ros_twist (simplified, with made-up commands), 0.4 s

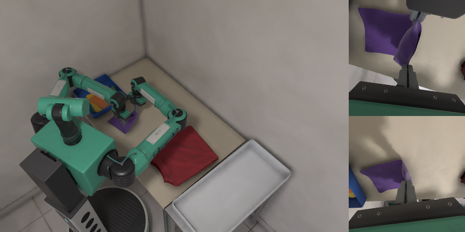R 545 64 119, -26 2 -97, -12 -99 1, 3. L 432 76 120, 0 0 -100, -11 -99 0, 2. Base. Camera -304 -755 1543, 52 33 -79, 53 -85 0

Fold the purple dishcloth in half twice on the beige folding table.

right_twist: {linear: {x: 0.004, y: 0.034, z: 0.011}, angular: {x: 0.00, y: 0.00, z: 0.00}}
right_gripper: {position: 0.005}
left_twist: {linear: {x: 0.003, y: 0.033, z: 0.009}, angular: {x: 0.00, y: 0.00, z: 0.00}}
left_gripper: {position: 0.000}
cmd_vel: {linear: {x: 0.000, y: 0.000}, angular: {z: 0.000}}
